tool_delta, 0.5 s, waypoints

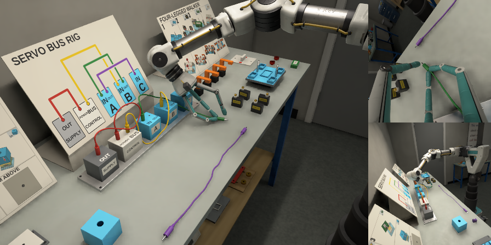R 110 599 882, 67 72 -18, -69 70 19, 21, tips 0 -36 199, 7 0 194, -7 1 194. Base. Camera 610, 0 57 82, 100 1 0

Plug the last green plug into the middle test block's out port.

R511453426461499502502t500500500i485497494m515497494 B500500500
